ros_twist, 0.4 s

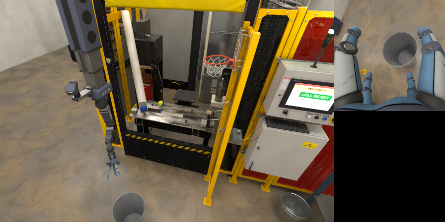R 250 236 742, 53 60 -59, -25 -55 -79, 150, tips 0 -86 147, 86 0 147, 0 86 147, -86 0 147. Base. Camera 954 1041 2207, -74 -32 -60, -40 92 1

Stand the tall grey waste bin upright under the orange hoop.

twist: {linear: {x: 0.000, y: 0.000, z: -0.094}, angular: {x: 0.00, y: 0.00, z: 0.00}}
gripper: {position: 0.150}
thumb: {thumb_x: 0.000, thumb_y: 0.000, thumb_z: 0.000}
index: {index_x: 0.000, index_y: 0.000, index_z: 0.000}
middle: {middle_x: 0.000, middle_y: 0.000, middle_z: 0.000}
ring: {ring_x: 0.000, ring_y: 0.000, ring_z: 0.000}
cmd_vel: {linear: {x: 0.000, y: 0.000}, angular: {z: 0.000}}
